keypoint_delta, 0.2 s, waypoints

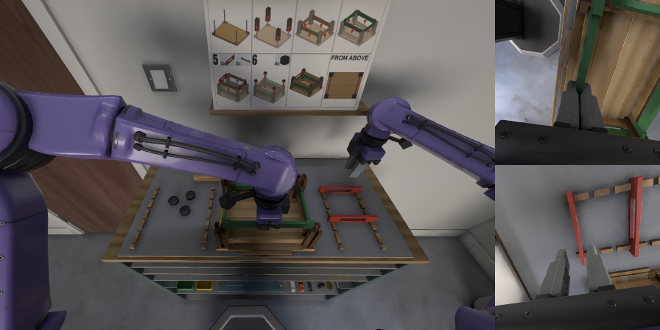R 354 450 405, 0 100 0, -1 0 -100, 26. L 43 440 209, -1 100 0, 1 0 100, 7. Base. Camera 592, 0 72 69, 100 0 0

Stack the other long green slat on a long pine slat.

R500500500500500500500500500 L500508500500499494501499507 B500500500
